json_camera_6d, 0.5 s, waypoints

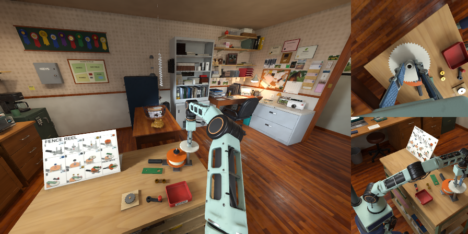R 99 183 837, 0 92 39, -2 39 -92, 31. Camera 683, 0 -92 -39
{"arm": {"position": [0.099, 0.183, 0.837], "rotation": [1.000, 0.008, -0.013, -0.015, 0.392, -0.920], "gripper": 0.031}}

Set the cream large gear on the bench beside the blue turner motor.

{"arm": {"position": [0.098, 0.169, 0.831], "rotation": [1.000, 0.006, -0.013, -0.014, 0.392, -0.920], "gripper": 0.020}}
